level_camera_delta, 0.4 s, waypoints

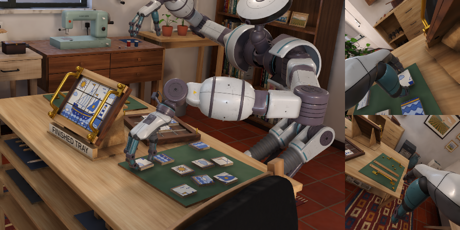R -103 399 2404, 0 100 0, -84 0 -55, 119, tips 21 -14 152, 30 130 154, 6 130 155. L -53 660 1442, 0 100 0, 71 0 70, 54, tips 22 -20 153, 30 -94 155, 6 -94 155. Base. Camera 693, 2 32 95, 100 -8 0

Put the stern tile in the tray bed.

R500500500t500500500i500500500 L500496500500500500485t500494499i500504500m500502500 B500500500
